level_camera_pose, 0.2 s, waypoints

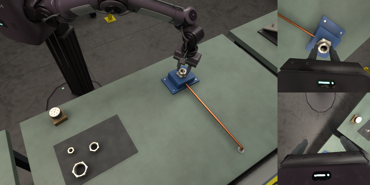R -640 445 476, 0 100 0, 94 0 -35, 110. L 215 710 607, 0 100 0, -84 0 54, 37. Base. Camera 1642, 0 83 56, 100 0 0
R340611369500600500594500465110 L554677402500600500416500554037 B500500500

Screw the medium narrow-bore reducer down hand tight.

L554677402501600500415501553051
